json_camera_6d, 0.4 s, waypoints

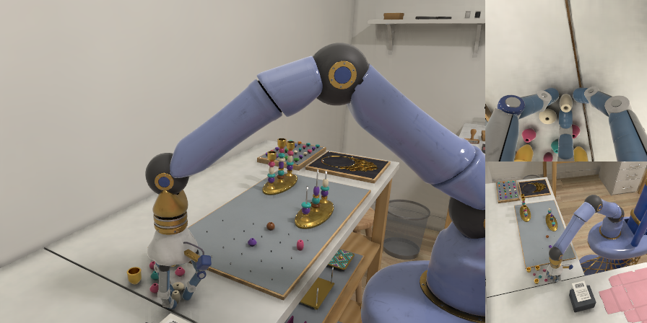R -129 259 755, 0 94 33, -96 9 -26, 22, tips 0 -19 147, 16 9 147, -16 9 146. Base. Camera 1330, 0 -94 -33
{"arm": {"position": [-0.129, 0.259, 0.755], "rotation": [0.275, 0.321, -0.906, -0.961, 0.092, -0.259], "gripper": 0.022, "thumb": [0.000, -0.019, 0.147], "index": [0.016, 0.009, 0.147], "middle": [-0.016, 0.009, 0.146]}, "base": [0.000, 0.000, 0.000]}

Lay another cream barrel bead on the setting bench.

{"arm": {"position": [-0.130, 0.248, 0.751], "rotation": [0.275, 0.321, -0.906, -0.961, 0.092, -0.259], "gripper": 0.023, "thumb": [0.000, -0.019, 0.147], "index": [0.017, 0.010, 0.147], "middle": [-0.016, 0.010, 0.147]}, "base": [0.000, 0.000, 0.000]}
